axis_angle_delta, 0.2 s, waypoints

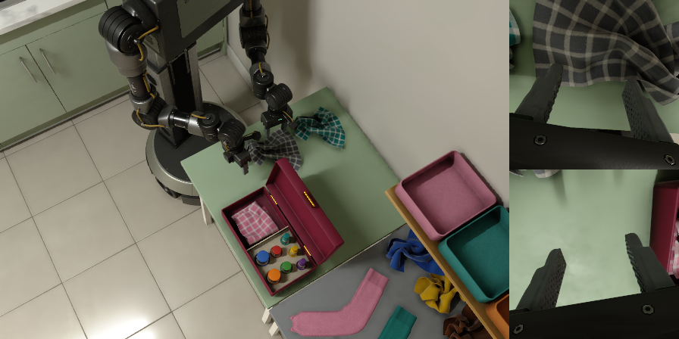R 434 -160 96, 18 0 -98, 98 -14 17, 60. L 426 47 67, 10 -9 -99, -36 -93 5, 60. Base. Camera 942 -706 1753, -25 32 -91, 73 68 3

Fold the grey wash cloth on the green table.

right position: 0.0 0.1 0.0
left position: -0.1 0.0 0.0
base: 0.0 0.0 4.6
